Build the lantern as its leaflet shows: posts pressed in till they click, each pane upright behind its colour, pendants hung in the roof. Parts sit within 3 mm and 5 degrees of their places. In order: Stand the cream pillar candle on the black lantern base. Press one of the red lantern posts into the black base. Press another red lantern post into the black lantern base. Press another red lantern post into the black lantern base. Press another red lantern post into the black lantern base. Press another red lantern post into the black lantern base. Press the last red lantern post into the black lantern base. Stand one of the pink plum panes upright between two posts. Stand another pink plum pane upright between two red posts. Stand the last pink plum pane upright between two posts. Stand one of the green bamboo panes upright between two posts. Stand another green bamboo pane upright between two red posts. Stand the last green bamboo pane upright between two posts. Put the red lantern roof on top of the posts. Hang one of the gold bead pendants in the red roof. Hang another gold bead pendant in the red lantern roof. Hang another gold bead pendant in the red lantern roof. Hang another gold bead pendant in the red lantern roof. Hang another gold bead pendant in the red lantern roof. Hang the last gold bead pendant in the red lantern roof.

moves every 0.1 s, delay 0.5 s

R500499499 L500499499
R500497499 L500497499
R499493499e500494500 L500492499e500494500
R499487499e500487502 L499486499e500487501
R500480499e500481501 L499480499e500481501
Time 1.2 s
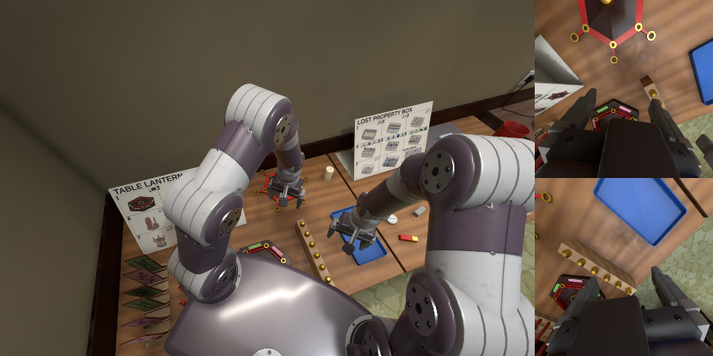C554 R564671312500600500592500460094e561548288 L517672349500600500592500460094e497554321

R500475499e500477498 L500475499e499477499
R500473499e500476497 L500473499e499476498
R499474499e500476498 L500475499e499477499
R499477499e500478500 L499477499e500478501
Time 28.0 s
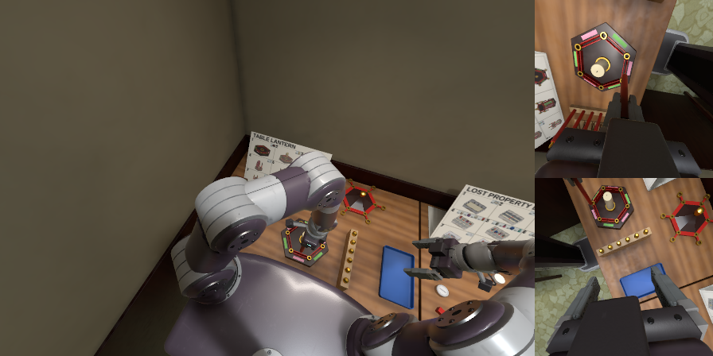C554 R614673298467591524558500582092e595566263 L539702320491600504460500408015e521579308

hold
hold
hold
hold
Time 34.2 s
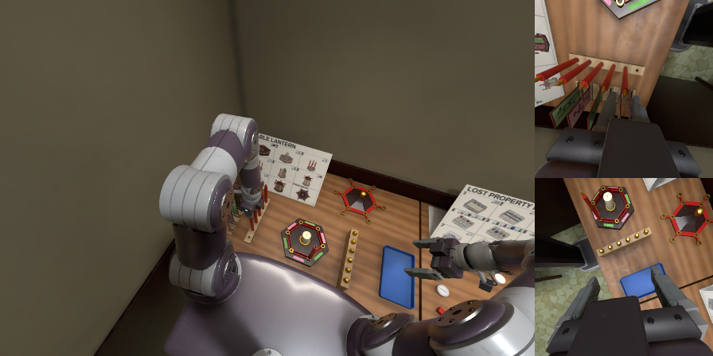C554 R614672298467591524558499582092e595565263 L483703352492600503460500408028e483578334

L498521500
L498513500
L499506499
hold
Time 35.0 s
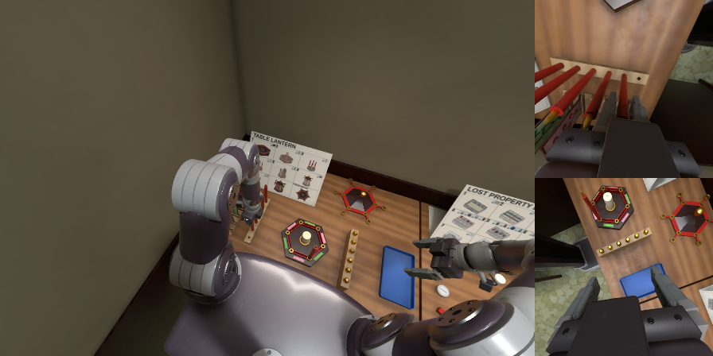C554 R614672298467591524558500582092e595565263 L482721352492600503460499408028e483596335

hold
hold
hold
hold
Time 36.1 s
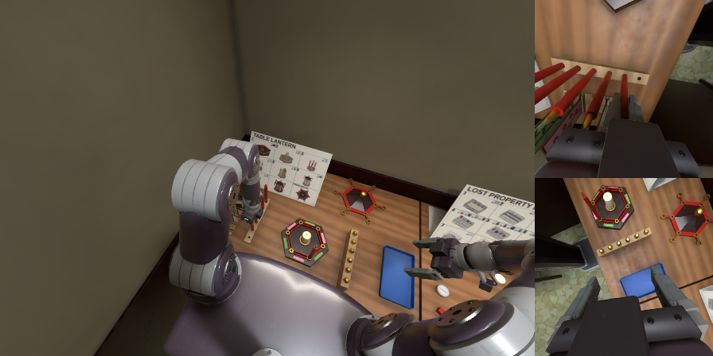C554 R614672298467591524558500582092e595565263 L482719352492600503460500408015e483592334

L534471490
L544484487
L550493485
L552497485
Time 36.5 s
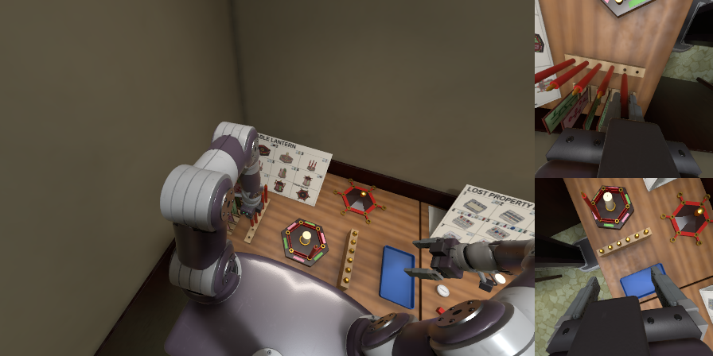C554 R614672298467591524558500582092e595565263 L484701352492600504460500408015e484574332

L553498486
L552500487
L552502487500500498500
L553502486
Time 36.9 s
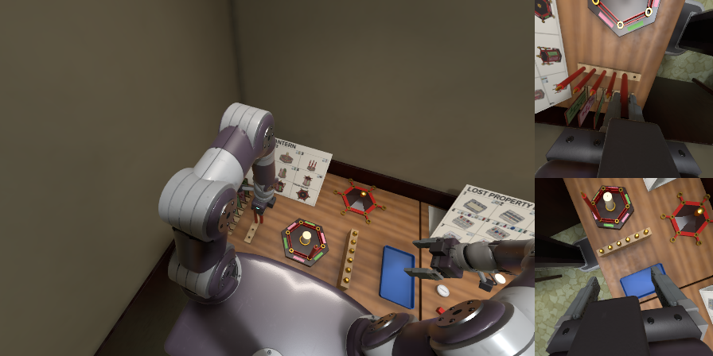C554 R614672298467591524558500582092e595565263 L499691348491599504461500408015e496567326

L552501485
L552500483
L550500483
L549504483
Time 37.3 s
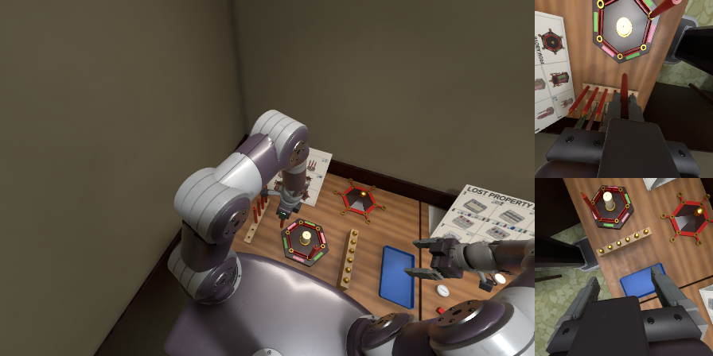C554 R614672298467591524558500582092e595565263 L521690342491599504460500408015e510569320

L546510485
L536517489
L523523493
L512528496
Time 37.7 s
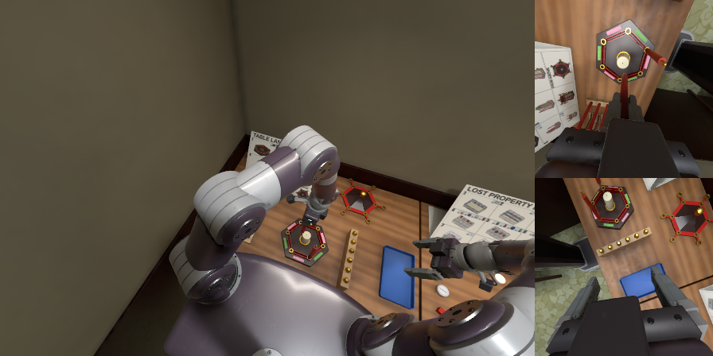C554 R614672298467591524558500582092e595565263 L540691337491600504461500408015e519572315

L505530498
L502525499
L501518499
L499509499
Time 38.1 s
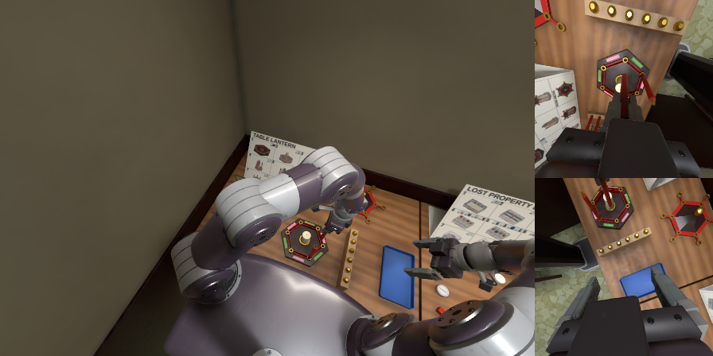C554 R614672298467591524558499582092e595565263 L560696331491600504461500408015e530583310

hold
hold
hold
L499503500
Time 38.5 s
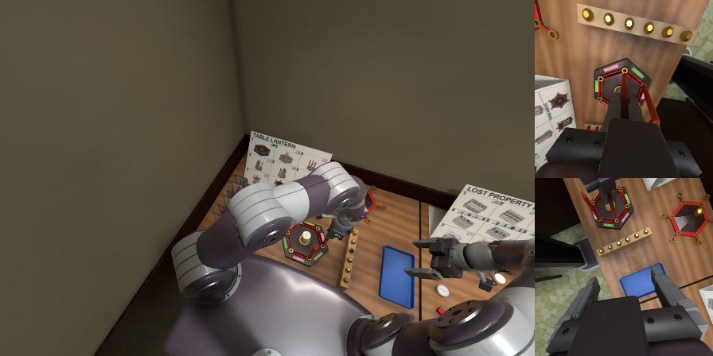C554 R614672298467591524558500582092e595565263 L563708330492600503461500408015e533593311

L499506501
L499507501
L499507500
L499508499
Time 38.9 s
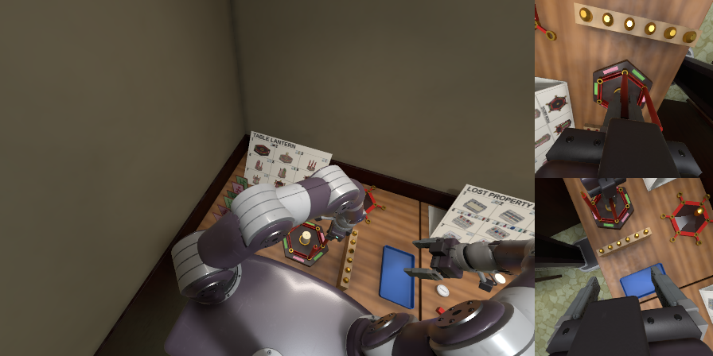C554 R614672298467591524558500582092e595565263 L563709330492600504460500408015e533594311

L499509499
L499509500
L499507501
L498504501
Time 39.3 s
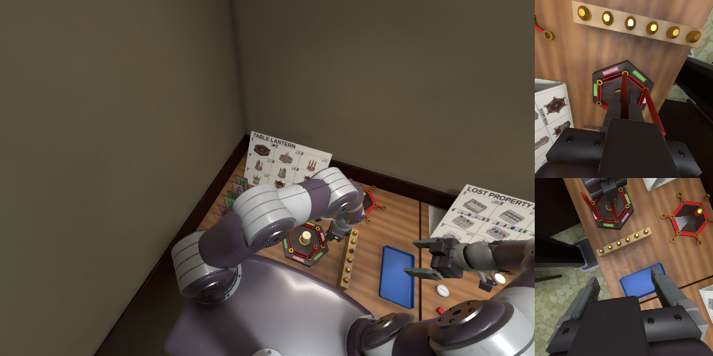C554 R614672298467591524558500582092e595565263 L563712330492600503460500408015e534597312

hold
hold
hold
L498504501500500500515
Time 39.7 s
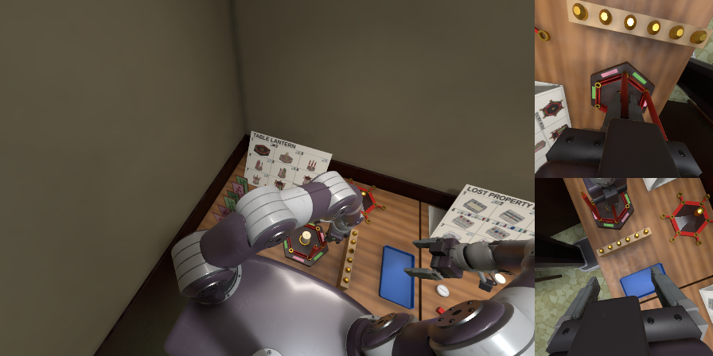C554 R614672298467591524558499582092e595565263 L563716330492600503460500408015e534599312

Re500499500 L498504501500500500513e497506499
hold
hold
hold
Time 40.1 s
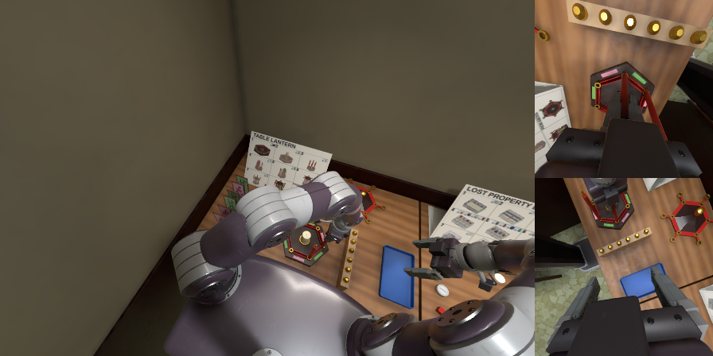C554 R614672298467591524558499582092e595565264 L563716331492600503460500408015e534600313

hold
hold
hold
hold
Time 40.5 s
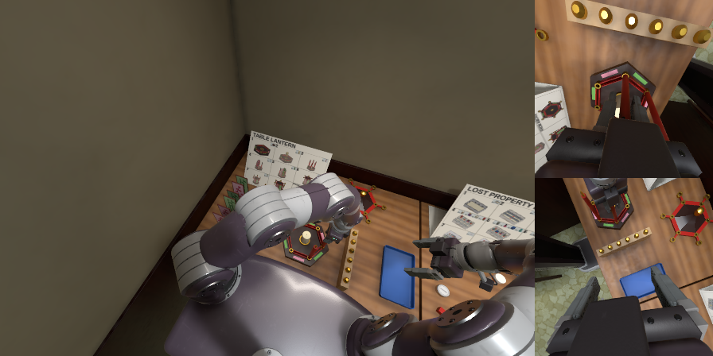C554 R614672298467591524558500582092e595565263 L563717330492600503460500408028e533601312

L499490499
L498479498
L498465498
L495456499
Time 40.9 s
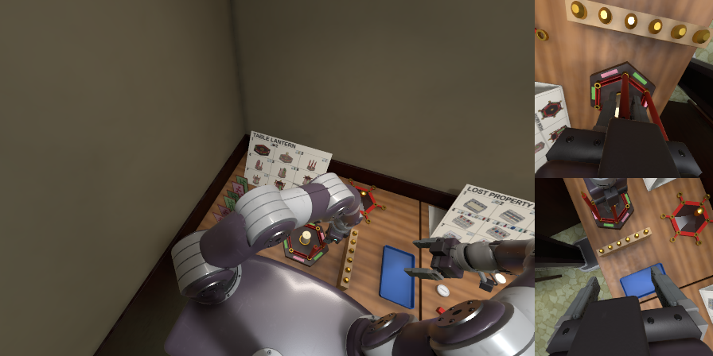C554 R614672298467591524558499582092e595565264 L563716330492600503460500408028e533601312

L487455503
L476461508
L463475514
L452489517
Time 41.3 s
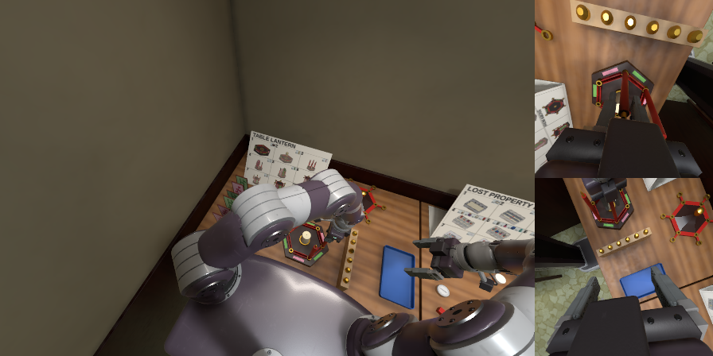C554 R614672298467591524558500582092e595565263 L563711330492600503460500408028e533597311

L447498518
L447501519
L448501519
L449500520
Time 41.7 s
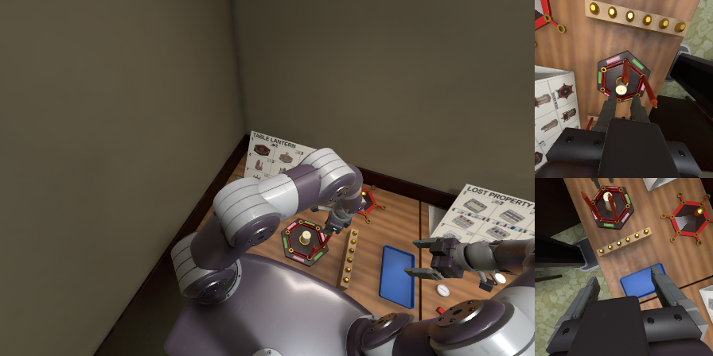C554 R614672298467591524558500582092e595565264 L554693334493600504460500408028e524578312

L449500520
L449501521
L450501522
L449500522
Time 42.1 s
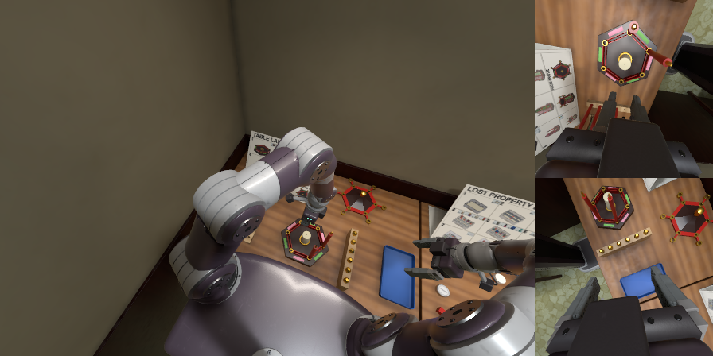C554 R614672298467591524558500582092e595565263 L533693342493600503460500408028e514573319

L448500523
L450501522
L455508518
L464515513
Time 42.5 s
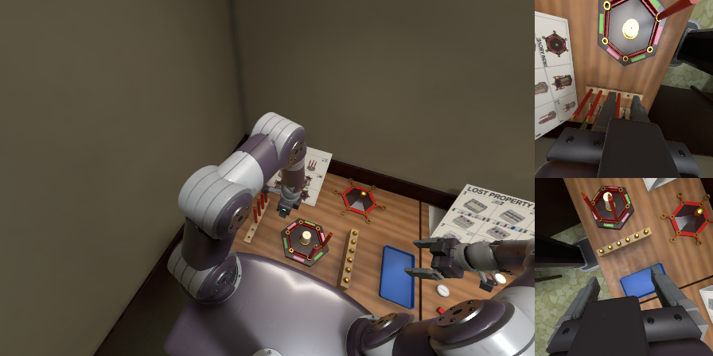C554 R614672298467591524558500582092e595565263 L512693351493600503460500408028e502571328

L478517508
L489515503
L496508500
hold
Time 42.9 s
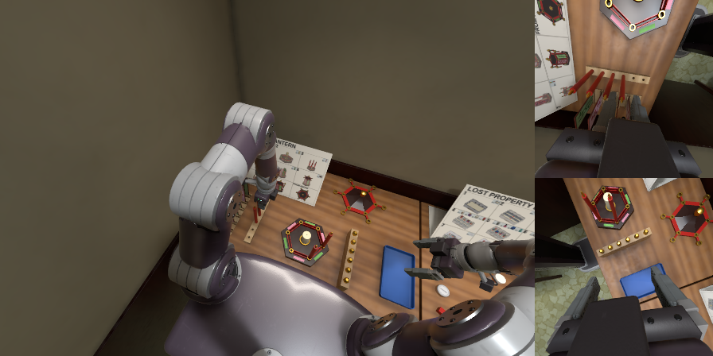C554 R614672298467591524558499582092e596565263 L492695360493600503460500408028e488572336

hold
hold
L499507500
L499516500
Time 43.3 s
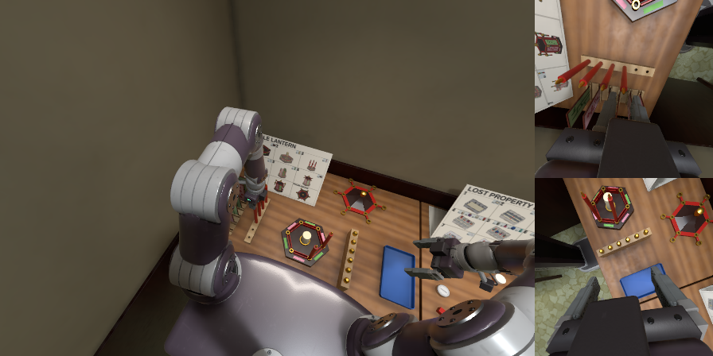C554 R614672298467591524558500582092e596565263 L486701361492600503460499408028e485577339

L499525500
L499529500
L499530499
L499527499
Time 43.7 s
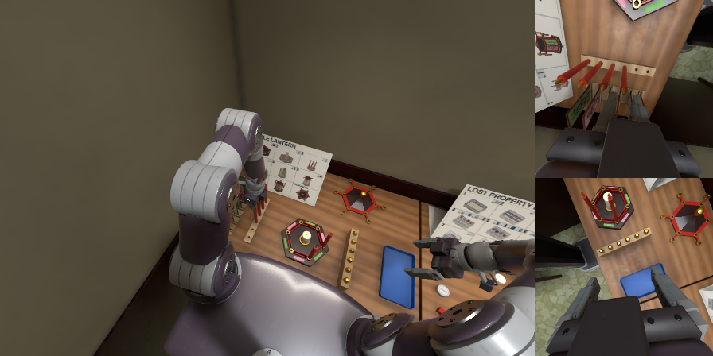C554 R614672298467591524558499582092e595565263 L486701362492600503460500408028e485577339

L500520499
L500514499
L500507499
hold
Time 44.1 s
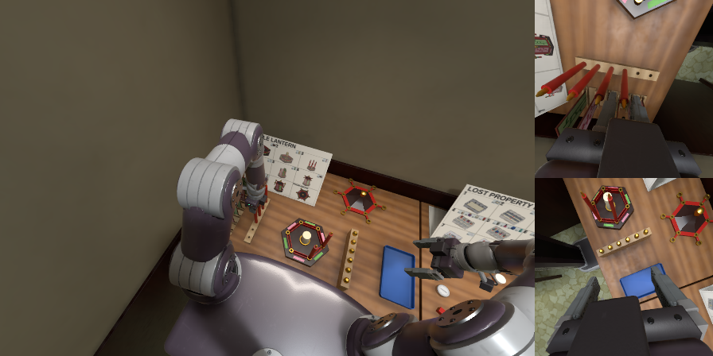C554 R614672298467591524558499582092e595565263 L486714362492600503460499408028e486590342

hold
L500499500501500500472
hold
hold
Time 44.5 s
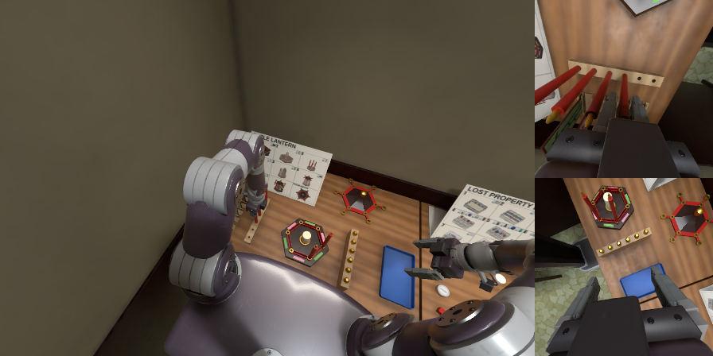C554 R614672298467591524558499582092e595565263 L486721362492600503460499408028e486596342

L499499499
hold
hold
L498490499
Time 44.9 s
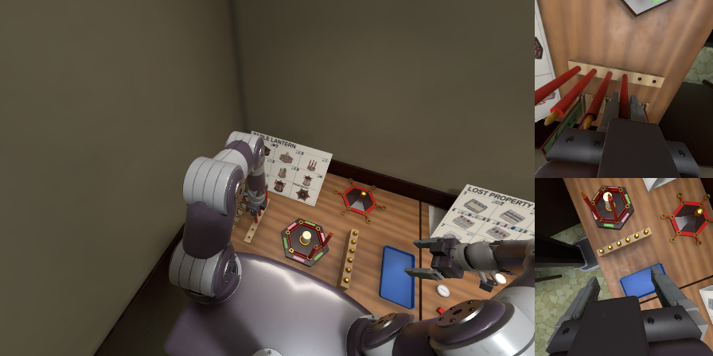C554 R614672298467591524558500582092e595565263 L486721362492600504460500408015e486597342

L498480499
L501471499
L506466499
L520466496
L534470493
L544482491
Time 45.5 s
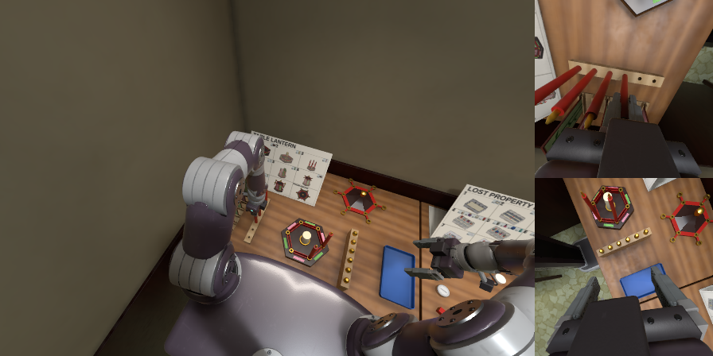C554 R614672298467591524558500582092e595565263 L486718362492600504460500408015e485593341

L549493492499500499500
L551499492
L552500492
L553501491
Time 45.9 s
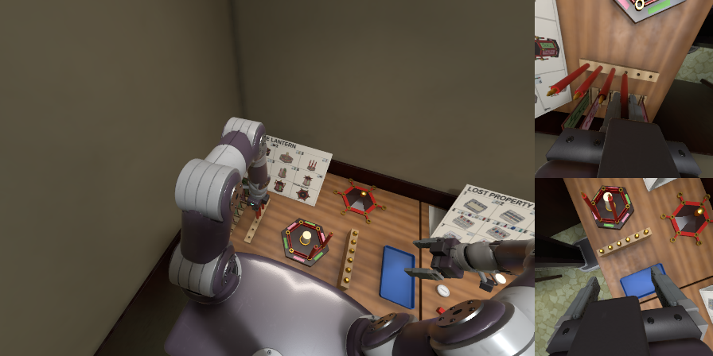C554 R614672298467591524558500582092e596565263 L492705361491600505460501408015e491580337

L553501491
L553500490
L551500490
L552500491
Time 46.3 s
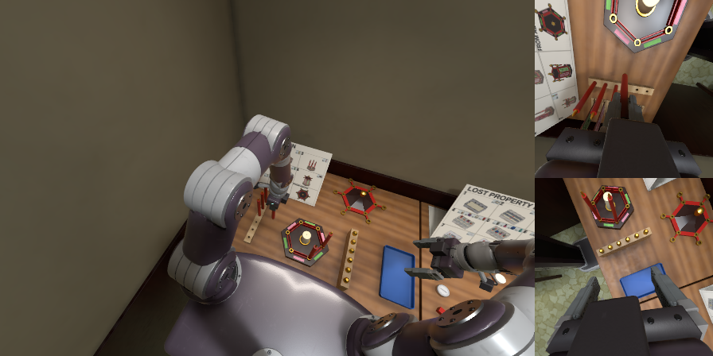C554 R614672298467591524558500582092e595565263 L513701358491600504461500408015e505580333

L551502493
L547507495
L539513496
L524515497
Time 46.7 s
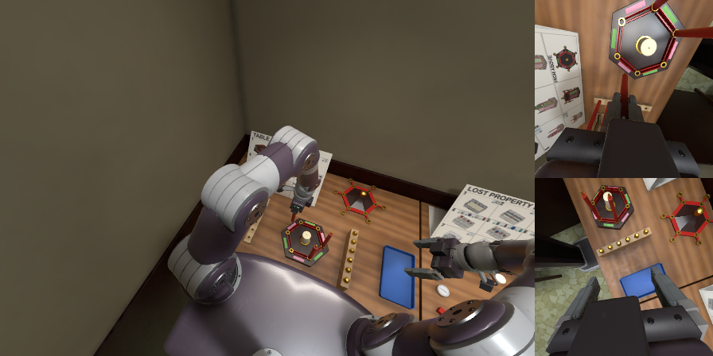C554 R614672298467591524558500582092e595565263 L532702355491600504461500408015e514583328

L510514498
L502508499
hold
L499499499
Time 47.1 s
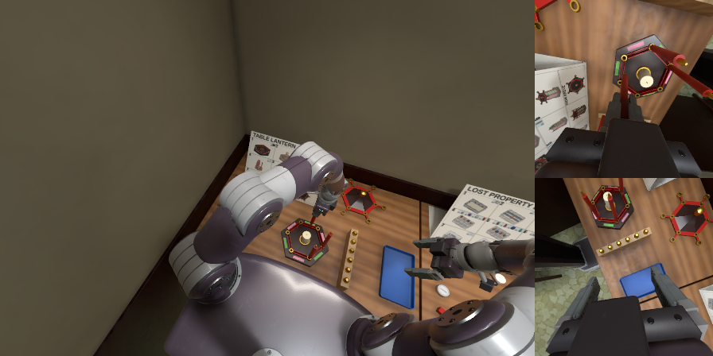C554 R614672298467591524558499582092e595565263 L556704352491600503461500408015e527594323

hold
hold
L499502500
L498505500
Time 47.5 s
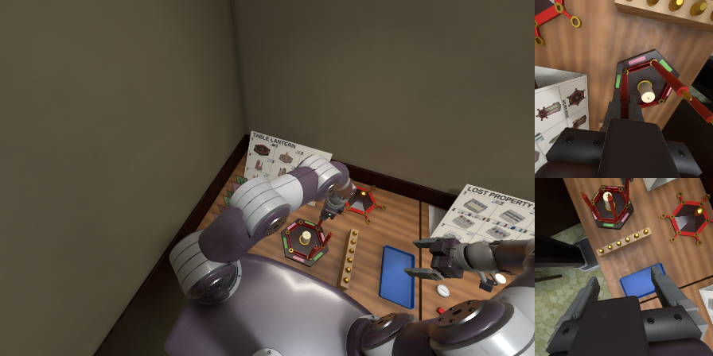C554 R614672298467591524558500582092e595565263 L560709351492600504460500408015e528598323

L498506499
L498505499
L499507499
L499510499
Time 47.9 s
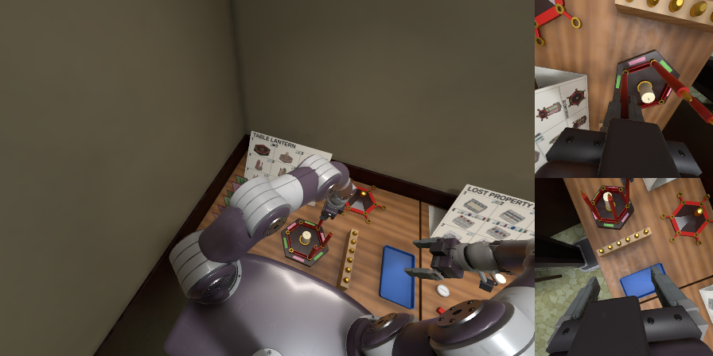C554 R614672298467591524558500582092e595565263 L560709351492600504460500408015e528599323

L499513499
L499508499
L499504499
hold
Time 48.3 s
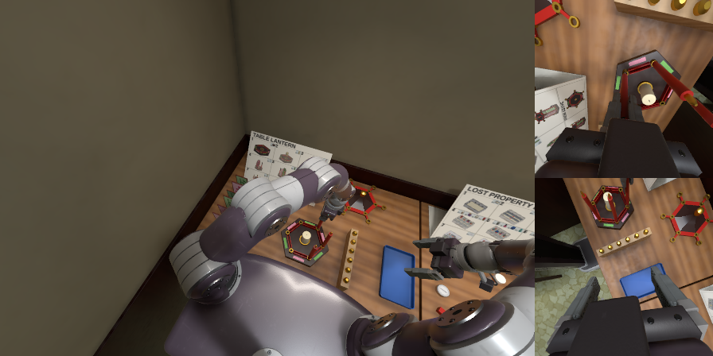C554 R614672298467591524558500582092e595565263 L560711351492600503461500408015e529601323

hold
hold
L499502500500500500514
L498502500500500500513
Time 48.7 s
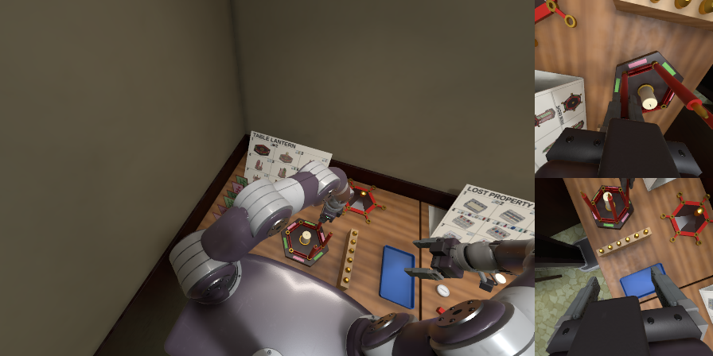C554 R614672298467591524558500582092e595565263 L560715351492600504461500408015e529605323

hold
hold
L499498499
hold
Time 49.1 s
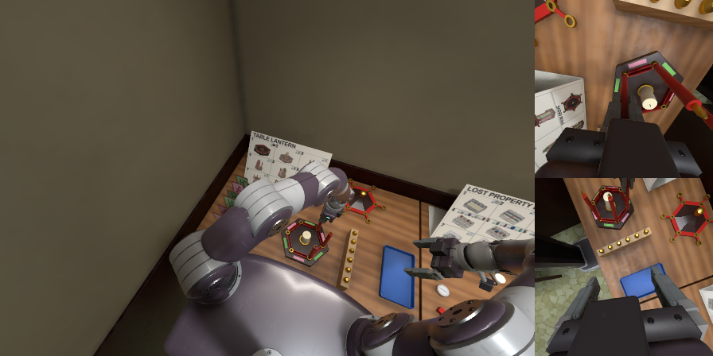C554 R614672298467591524558499582092e595565264 L561716351491600504460500408019e529605323

hold
hold
L498491500
L497480501
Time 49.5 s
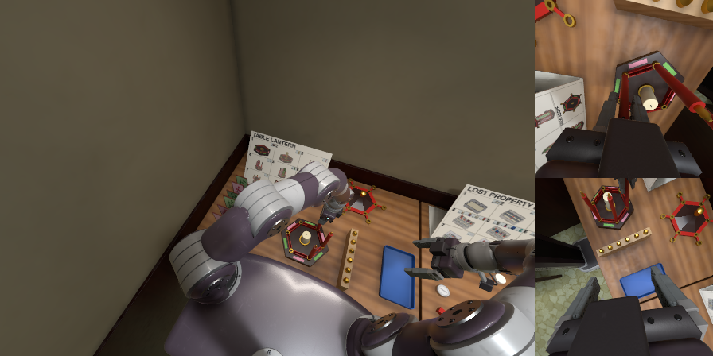C554 R614672298467591524558500582092e595565263 L560716351491600504460500408028e529605323

L498465501
L496456500
L487456502
L476463506
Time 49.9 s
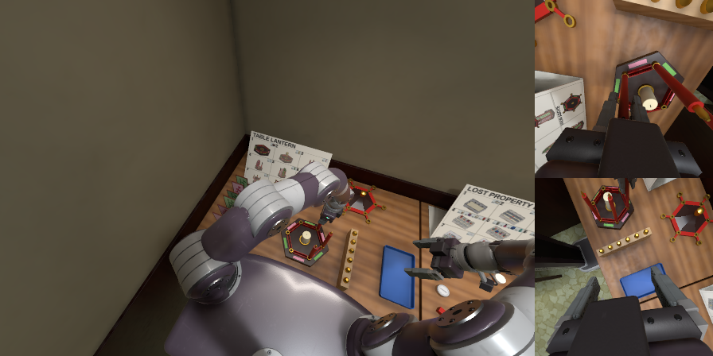C554 R614672298467591524558500582092e595565263 L560716351491600504460500408028e529605323

L462478510
L452492513
L447498513
L448498513
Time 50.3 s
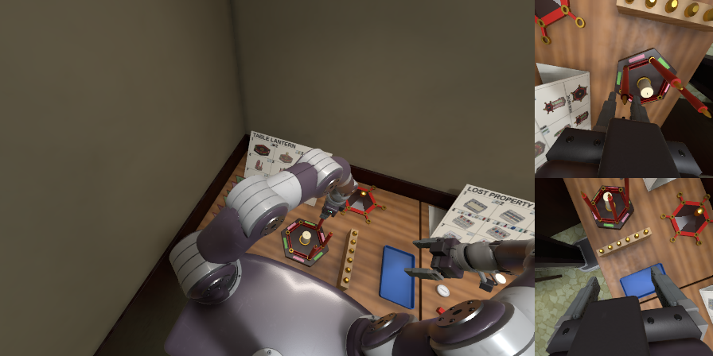C554 R614672298467591524558500582092e595565263 L558699352492600504461501408028e526589322

L448499514
L447501515
L445500516
L445499517
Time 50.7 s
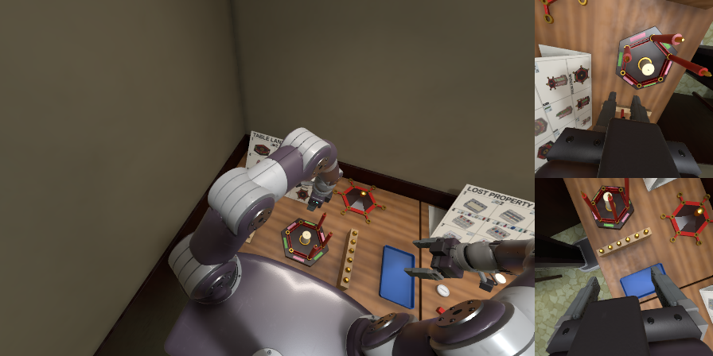C554 R614672298467591524558500582092e595565263 L540693357492600504460500408028e516579326

L445498515
L445498513
L451506512
L458515511
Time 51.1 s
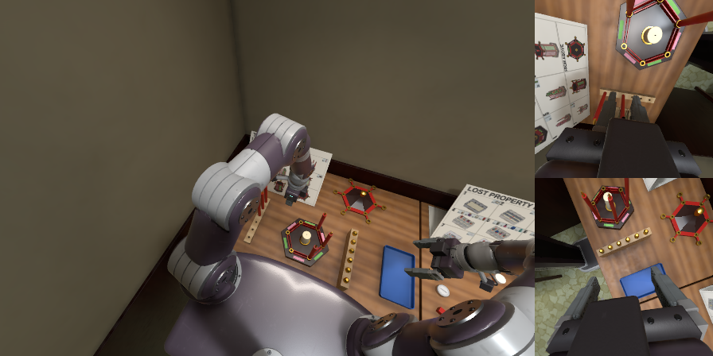C554 R614672298467591524558500582092e595565263 L518693364492600503460500408028e503576333

L473519507
L488516503
L497509500
hold
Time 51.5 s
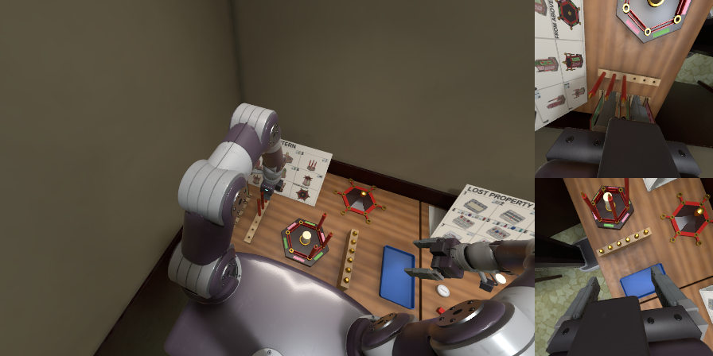C554 R614672298467591524558500582092e595565263 L499693369492600503461500408028e493574337

hold
hold
L499507500
L499516500
